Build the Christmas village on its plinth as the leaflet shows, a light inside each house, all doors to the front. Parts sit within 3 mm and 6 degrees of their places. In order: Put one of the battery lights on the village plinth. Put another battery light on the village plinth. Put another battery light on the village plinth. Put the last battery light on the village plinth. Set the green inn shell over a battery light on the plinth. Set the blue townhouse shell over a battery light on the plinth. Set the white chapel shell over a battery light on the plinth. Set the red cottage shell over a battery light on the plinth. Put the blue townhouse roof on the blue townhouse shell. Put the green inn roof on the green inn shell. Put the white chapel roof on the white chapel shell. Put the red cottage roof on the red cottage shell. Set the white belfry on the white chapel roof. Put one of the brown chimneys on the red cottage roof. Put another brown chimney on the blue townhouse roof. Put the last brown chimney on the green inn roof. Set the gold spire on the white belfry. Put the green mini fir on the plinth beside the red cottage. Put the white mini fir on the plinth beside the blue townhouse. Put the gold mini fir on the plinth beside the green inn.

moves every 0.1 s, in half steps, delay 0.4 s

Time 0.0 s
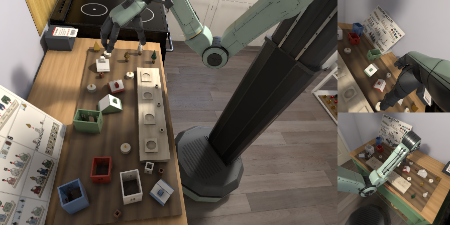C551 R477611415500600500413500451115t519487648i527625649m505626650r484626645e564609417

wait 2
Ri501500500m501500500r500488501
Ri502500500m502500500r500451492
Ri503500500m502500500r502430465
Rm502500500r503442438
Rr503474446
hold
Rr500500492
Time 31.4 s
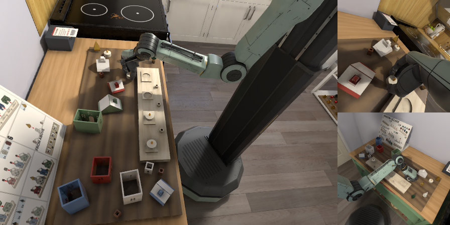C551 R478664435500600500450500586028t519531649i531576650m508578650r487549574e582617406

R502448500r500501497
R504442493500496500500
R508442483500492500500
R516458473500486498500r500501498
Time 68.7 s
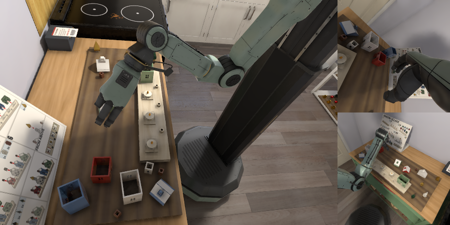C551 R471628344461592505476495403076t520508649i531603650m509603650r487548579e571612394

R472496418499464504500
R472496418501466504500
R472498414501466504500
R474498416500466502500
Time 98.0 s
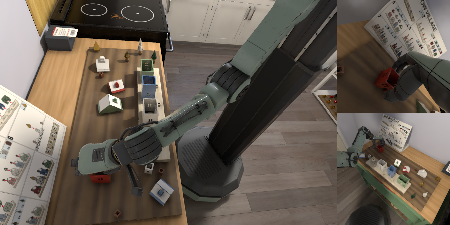C551 R468656312498597526400500492076t519509649i531604650m508603650r487549580e563599363

Rt500505500i500496500m500495500
Rt500504500i500496500m500495500
Rt500504500i500496500m500495500
Rt500504500i500495500m500495500
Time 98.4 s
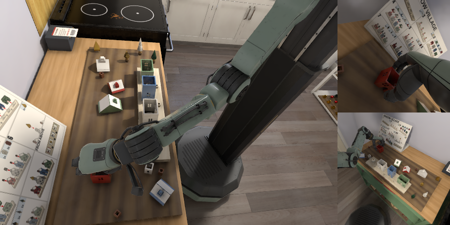C551 R469657313498597526400500492071t519511649i531602650m509600650r487549580e563600363

Rt500504500i500495500m500495500
Rt500504500i500495500m500495500
Rt500504500i500495500m500500499
Rt500499500i500494500
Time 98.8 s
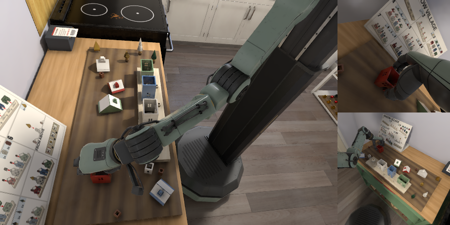C551 R469657313498597526400500492060t519516649i531597650m508594650r487549580e563599363

Rt500501500i500499500m500498500
Rt500505499i500498499m500495499r500500499
Rt501511499i500497499m500494499r500500496
Rt501511499i499495499
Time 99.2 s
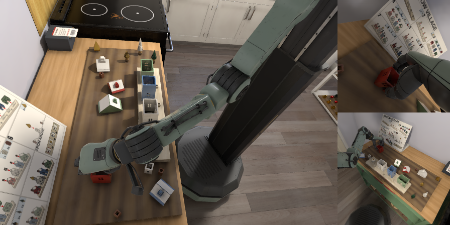C551 R469657313498597526400500492054t520519649i531591650m508592650r487549580e563599363

Rt501511499m500494499r500500496
R500498500r500500497
R500494500r500500497
R500488500r500500497
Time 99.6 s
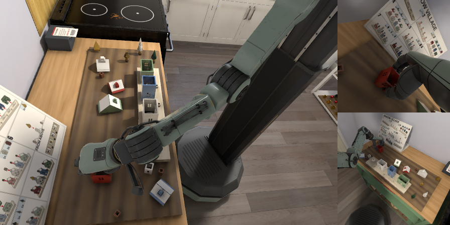C551 R469657313498597526400500492052t520519649i531590650m508590650r487549577e563599363

R502476500r500501497
R502466500
R500456498t500511499r500501497
R500446498
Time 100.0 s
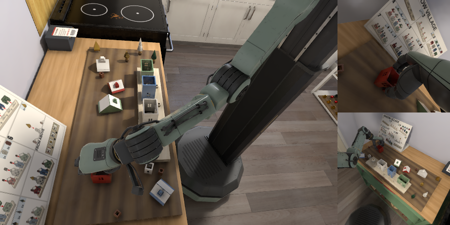C551 R469656313498597526400500492052t520519649i530590650m508590650r487549573e563600363

R500436498
R503430503r500502498
R527436518
R554452535500498500500
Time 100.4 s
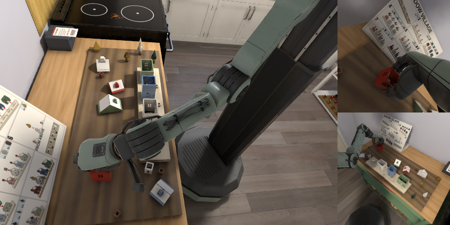C551 R469648313497597525400499492052t520520649i530590650m508590650r487550569e563599363

R572476545
R581494551
R582502554
R580500555503500497500
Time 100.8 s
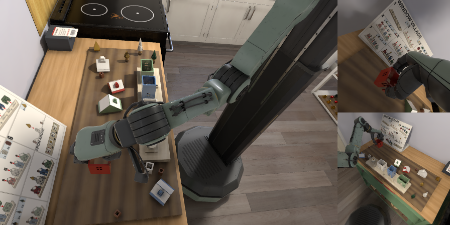C551 R473634315497597525400499492052t520520649i530590650m509590650r487552567e566602366

R578498555503498497500
R577502550
R564522541
R548544531
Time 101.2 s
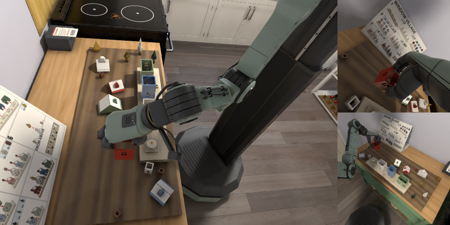C551 R490632327496597525400498491052t520520649i530590650m509590650r487552567e579612376

R525554518
R506552508
R500546502
R500536500
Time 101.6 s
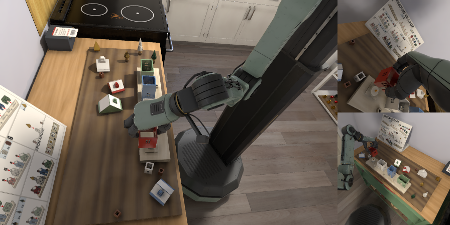C551 R505635337496597525401499490052t520520649i530590650m509590650r487552567e591617387

R500524500
R502512500
R502506500
hold
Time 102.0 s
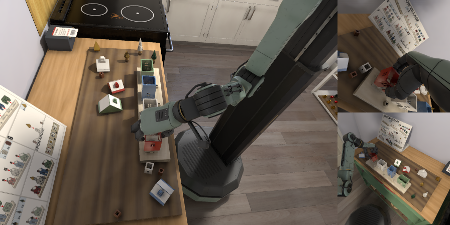C551 R507646338497597526400500490052t520520649i530590650m509590650r487552567e594618390

hold
R500498500
hold
hold
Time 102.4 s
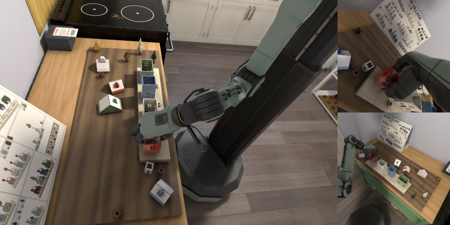C551 R507648338497597526400500490052t520520649i530590650m509590650r487552567e595618391

R500500502t499510499i500495500
R500502502502498500500
R502504502
R502504502
R501504504500498500500
R501504504
hold
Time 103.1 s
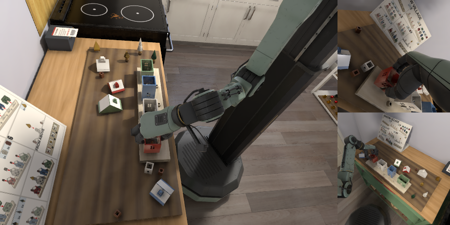C551 R507649339497596526401500489052t519519649i531590650m509590650r487552567e595618391

hold
hold
hold
hold
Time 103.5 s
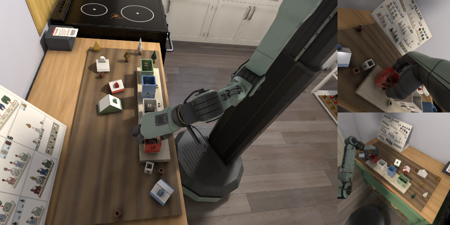C551 R507650339497596526401500488052t519519649i531590650m509590650r487552567e596618392

hold
R498500498500502500500t501511498
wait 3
R500498500500502500500
R500500500
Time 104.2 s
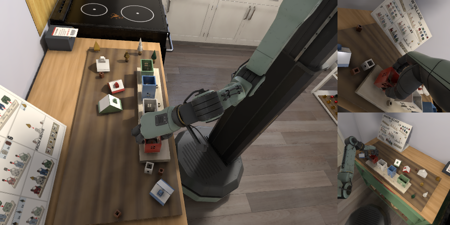C551 R507650339497596526401500489052t519520649i531590650m509590650r487552567e595618391

R500502500
R500504502
hold
R500502500
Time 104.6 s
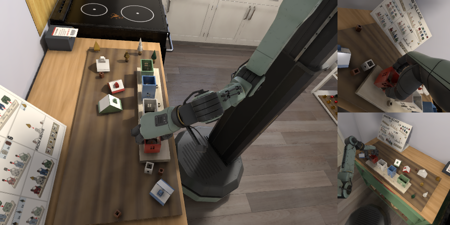C551 R507650339497596526401500490052t519520648i531590650m509590650r487552567e595618391

hold
R500502500
R502504500
R502506500
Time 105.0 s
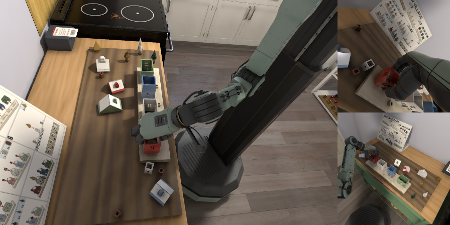C551 R507650339497596526400500490052t519520648i531590650m509590650r487552567e595618391

R500504500
R500504500t502510499m499494498
R500500500
hold
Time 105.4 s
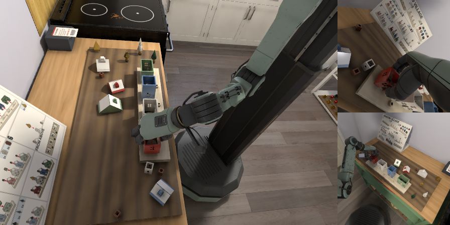C551 R507651339497596526400500490052t519520648i531590650m509590650r487552567e596618391

hold
hold
hold
hold
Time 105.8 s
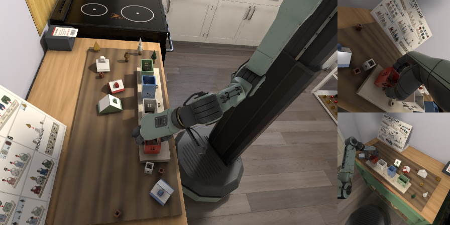C551 R507651339497596526401500490052t520519648i531590650m508590649r487552567e596618391

Rt500508499i500497499m500496499
Rt500502500i500499500m500499500
Rt500499500i500501500m500501500
hold
Rt500499500i500501500m500501500
Rt500499500i500501500m500501500
Rt500497500i500503500m500503500
Rt500494500i500508500m500507500r500498504
Rt500492500i500511500m500510500r500498506
Rt500495500i500508500r500499506
Rr500499507
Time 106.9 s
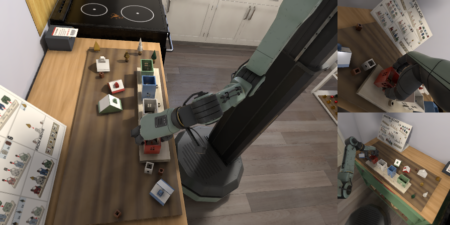C551 R507651339497596527400500490056t520517649i531592650m508592650r487552567e595618391

Rr500499506
Rr500499505
R500494502
R500488502
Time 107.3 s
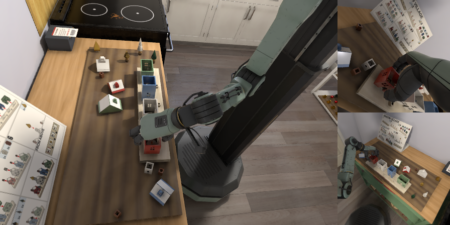C551 R507651339497596527400500490073t520510649i531603650m508602650r487550573e595618391

R500478502
R500468502
R500456498500502500500
R502452490500506500500
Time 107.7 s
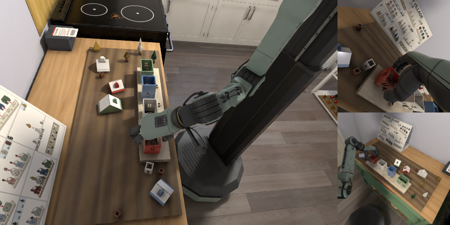C551 R507651339497596527400500490074t520509649i531603650m508602650r487549579e595618391

R506462473496512501500
R512478456491520502500
R516492446489526502500
R520500439489530502500
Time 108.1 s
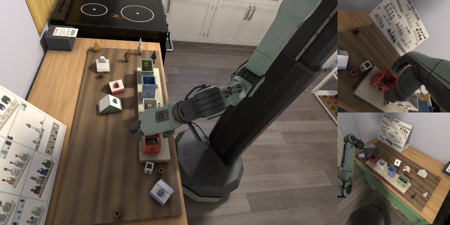C551 R507643339497596526400499491074t520509649i531603650m508602650r487549579e593618389

R519502437489530504500
R519502437487530503500
R518502440487530501500
R516500440487530501500
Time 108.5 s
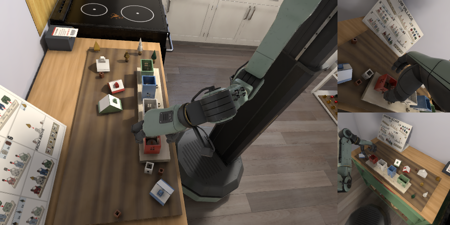C551 R510639329499598520400498508074t520509649i531603650m508602650r487549579e590615381

R516502440487530503500
R518506440487530503500
R517518444489528502500
R513534454491528502500
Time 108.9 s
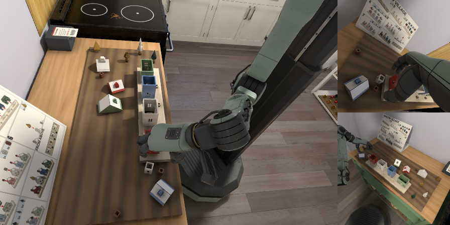C551 R515639315501599511405497532074t520509649i531603650m508602650r487549579e587612370

R508556473494522501500
R504570491496514499500
R500564500498508500500
R498548502
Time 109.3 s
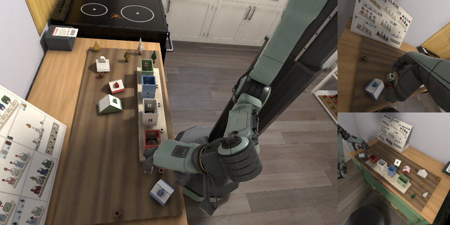C551 R518642302500600502415499553074t520509649i531603650m508602650r487549579e585607361

R498538500
R500530500
R500520500
R500512500
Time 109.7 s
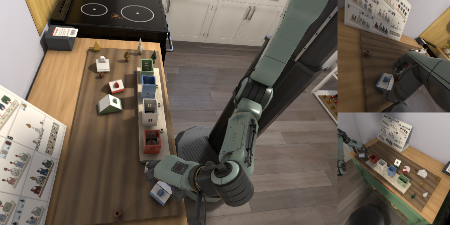C551 R519656299500600500421499561074t520509649i531603650m508602650r487549579e585607360

R500506500
R500502500
hold
hold
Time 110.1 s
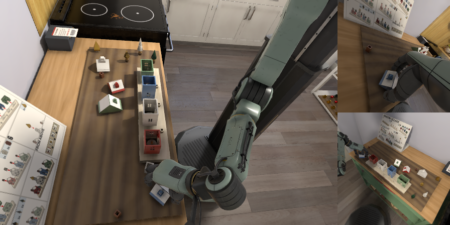C551 R519662299500600500421500561074t520509649i531603650m508602650r487549579e585607360

R500500500500502500500t500503500i500499499m500498500
Rt500506500i500496499m500495500
Ri500495500
Rt500505500i500494500m500495500
Rt500504500i500495500m500495500
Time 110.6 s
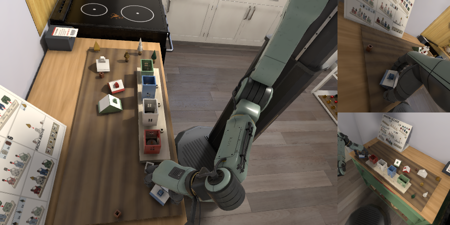C551 R519663299500600500421500561074t520509649i531603650m508602650r487549579e585607360

Rt500504500i500495500m500495500
Rt499504500i500495500m500495500
Rt499504500i500495500m500495500
Rt499500500i500501500m500499500
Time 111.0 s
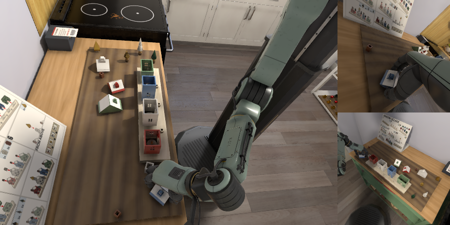C551 R519663299500600500421500562062t520516649i531596650m508596650r487549579e585607360

R502500500t501504500i500499500m500499500r500500499
Rt501509499i500498500m500497499r500500496
Rt501511499i499496500m500496499
Ri499496500r500500496
